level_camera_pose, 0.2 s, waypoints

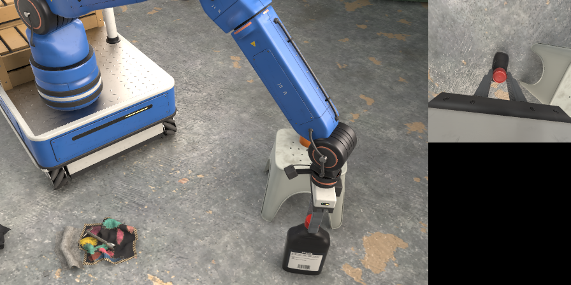R 261 909 696, 0 100 1, 10 -1 99, 38. Camera 1130, 0 67 74, 100 0 0
R565727424500600501510499599038

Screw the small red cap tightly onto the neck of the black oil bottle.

R565729424499600500584500554028
